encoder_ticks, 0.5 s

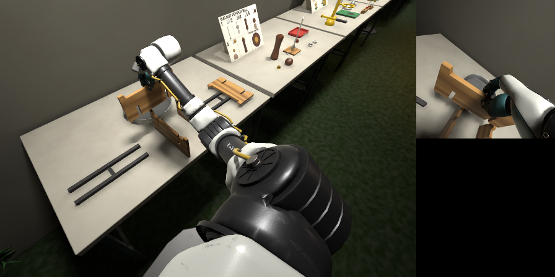R joints 38 33 84 30 -79 3, 594 -460 253, 11 2 -99, 99 -11 11, 5, tips 16 47 122, 24 68 125, 7 68 124, -11 43 56, -22 42 51. Torso joints 455. Base. Head -55 50. Camera 36 -73 702, 37 -52 -77, -82 -57 0
2479,2427,3003,2393,1144,2078,5,16,47,122,24,68,125,7,68,124,-11,43,56,-22,42,51,455,0,0,2048,1421,2618

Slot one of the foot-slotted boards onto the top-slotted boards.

2481,2422,3005,2387,1141,2078,0,20,76,104,21,49,119,5,50,117,-11,43,56,-22,42,51,455,-8,-27,2008,1422,2618
